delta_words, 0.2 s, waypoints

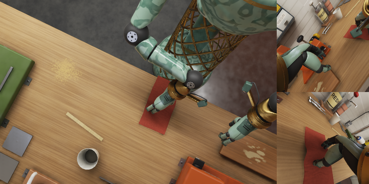R 74 922 60, -2 100 -1, -86 -2 -51, 53, tips 12 8 105, 18 74 106, 4 73 105. L 269 813 -26, -4 100 -4, 64 6 77, 31, tips 13 -18 104, 18 -61 105, 3 -61 105. Camera 936, -1 99 11, 100 1 0

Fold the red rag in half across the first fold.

R down 2 away 1 tipaway 0 open 15t501490500i500503500m500508500 L right 0 tipaway 1 open 1t500501499i500500500m500499500
